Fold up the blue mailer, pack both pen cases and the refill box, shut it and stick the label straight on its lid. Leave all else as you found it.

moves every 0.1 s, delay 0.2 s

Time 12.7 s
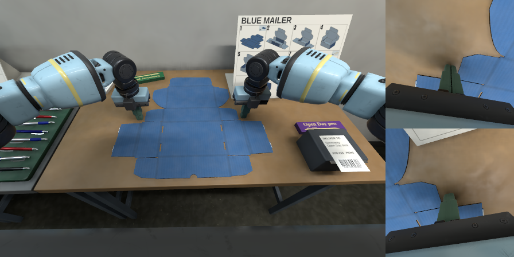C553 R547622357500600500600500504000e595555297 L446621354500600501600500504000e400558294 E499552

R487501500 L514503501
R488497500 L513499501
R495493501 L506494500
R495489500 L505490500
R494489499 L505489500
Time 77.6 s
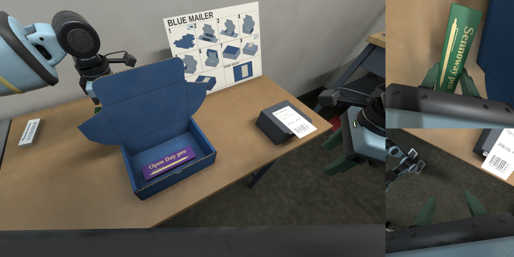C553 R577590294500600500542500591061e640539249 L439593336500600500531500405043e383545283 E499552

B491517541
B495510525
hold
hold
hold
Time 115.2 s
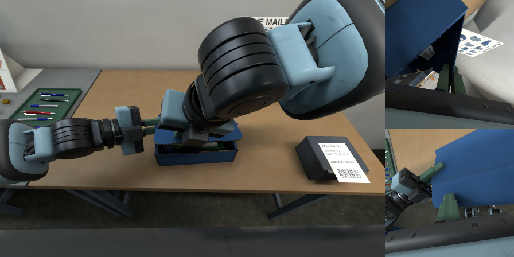C553 R490577301464589530593535508000e585530299 L483590321585529544499417556007e368567262 E499552

R500526511 L501498499500500499500
R499520518
R499516521
R499509516
R500503508 L501499497
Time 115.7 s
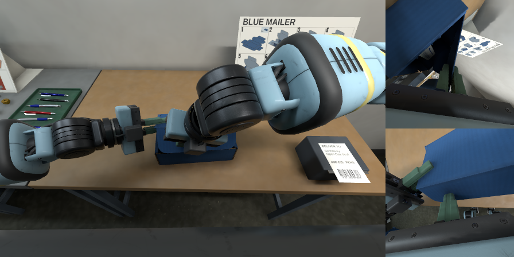C553 R490589305465589529593535508000e586538300 L482589322585529545499417556007e368567262 E499552

hold
hold
R500506503 L501504495505501500500
R500512503 L501508493510501500500
R500514501501500500500 L500510492511501499500
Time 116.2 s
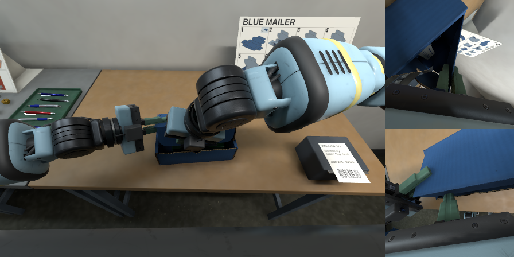C553 R489591307464589529593535508000e586540301 L482589322585528545499416555007e368567262 E499552

R500513499 L500511493512501499500
R500513497 L501511493512501500500
R500512497e499504501 L501511494511501500500
R501508499 L500507495507501500500
hold
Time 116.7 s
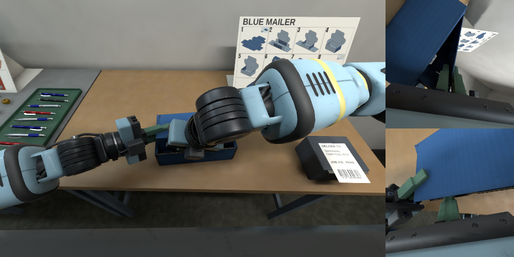C553 R489598305464589529593535509000e586544301 L483594319585518550499406535007e369579255 E499552

hold
hold
R501501501 L501503498501501499500
R501504499500499500500 L501504498502501499500
R502505498 L501504497503501499500
R502505498 L500504497503500500500
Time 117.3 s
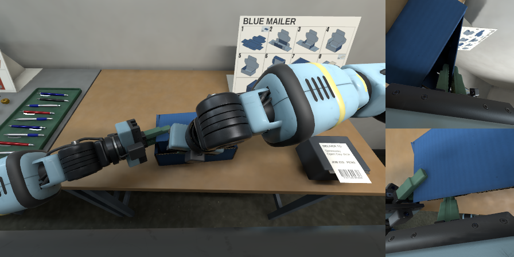C553 R490600304464589529593535509000e586545301 L483595318585515551500405530007e369583252 E499552

R502505498 L500504498503500500500
R502504498501500499500 L500503498503501499513
R502504499 L499500499
L497496499500500500500
L489495494500497501497
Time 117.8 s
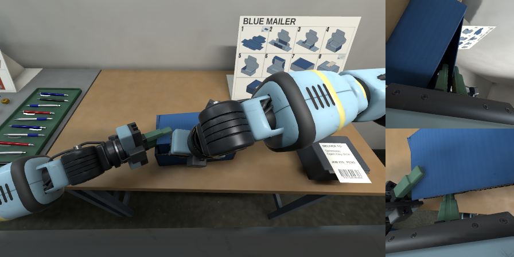C553 R491602303464589529593534510000e586546301 L483596317585512551499403524020e370586250 E499552

L480495489500494501500
L476495487499492502500e487496471
L475492488497491503500
L476490490496490502500
R501503500499500500500 L479490492495491502500
